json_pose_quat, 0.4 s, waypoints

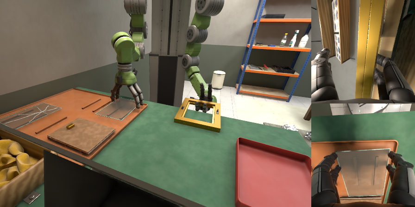R 418 -199 32, 0 0 -100, 35 94 0, 121, tips 18 -69 147, 18 68 147, -18 69 147, -18 -68 148. L 405 153 34, 83 -44 35, 31 -16 -94, 73, tips 18 4 145, 18 -85 142, -18 -90 139, -18 2 144. Base. Camera 1046 -39 340, -89 -3 -45, -5 100 2
{"right": {"position": [0.418, -0.199, 0.032], "rotation": [0.000, 0.178, 0.984, 0.001], "gripper": 0.121, "thumb": [0.018, -0.069, 0.147], "index": [0.018, 0.068, 0.147], "middle": [-0.018, 0.069, 0.147], "ring": [-0.018, -0.068, 0.148]}, "left": {"position": [0.405, 0.153, 0.034], "rotation": [0.425, -0.295, 0.489, -0.702], "gripper": 0.073, "thumb": [0.018, 0.004, 0.145], "index": [0.018, -0.085, 0.142], "middle": [-0.018, -0.090, 0.139], "ring": [-0.018, 0.002, 0.144]}, "base": [0.000, 0.000, 0.000]}

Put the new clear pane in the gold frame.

{"right": {"position": [0.420, -0.136, 0.064], "gripper": 0.106, "thumb": [0.018, -0.044, 0.151], "index": [0.018, 0.033, 0.151], "middle": [-0.018, 0.032, 0.151], "ring": [-0.018, -0.031, 0.151]}, "left": {"position": [0.404, 0.154, 0.034], "rotation": [0.426, -0.295, 0.489, -0.702], "middle": [-0.018, -0.091, 0.140]}}
